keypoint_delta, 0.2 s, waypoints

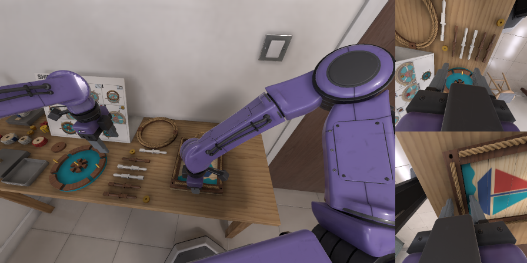R -4 559 225, 0 100 0, 12 0 99, 40. L -308 412 317, 0 100 0, -11 0 -99, 59. Base. Camera 595, 0 75 66, 100 0 0

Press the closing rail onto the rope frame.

R501486500500500500500500500 L500500500501500500500500501 B500500500
